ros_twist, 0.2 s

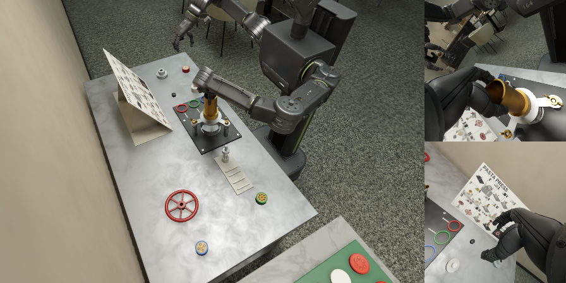R 438 -299 291, 0 1 -100, 100 -1 0, 58, tips 12 4 105, 20 75 106, 5 75 106, -8 34 55, -18 33 50. L 457 -18 211, 2 -1 -100, 54 84 0, 48, tips 13 -10 105, 20 -70 105, 6 -70 106, -9 -36 47, -18 -35 43. Base. Camera 816 653 916, -29 -53 -80, -88 48 0

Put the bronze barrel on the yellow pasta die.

right_twist: {linear: {x: 0.000, y: 0.000, z: 0.000}, angular: {x: 0.00, y: 0.00, z: 0.00}}
right_gripper: {position: 0.059}
right_thumb: {thumb_x: 0.000, thumb_y: 0.000, thumb_z: 0.000}
right_index: {index_x: 0.000, index_y: 0.000, index_z: 0.000}
right_middle: {middle_x: 0.000, middle_y: 0.000, middle_z: 0.000}
right_ring: {ring_x: 0.000, ring_y: 0.000, ring_z: 0.000}
right_little: {little_x: 0.000, little_y: 0.000, little_z: 0.000}
left_twist: {linear: {x: -0.001, y: 0.000, z: -0.010}, angular: {x: 0.00, y: 0.00, z: 0.00}}
left_gripper: {position: 0.034}
left_thumb: {thumb_x: -0.026, thumb_y: 0.181, thumb_z: 0.068}
left_index: {index_x: 0.009, index_y: -0.104, index_z: 0.023}
left_middle: {middle_x: 0.003, middle_y: -0.093, middle_z: 0.029}
left_ring: {ring_x: 0.000, ring_y: 0.000, ring_z: 0.000}
left_little: {little_x: 0.000, little_y: 0.000, little_z: 0.000}
cmd_vel: {linear: {x: 0.000, y: 0.000}, angular: {z: 0.00}}
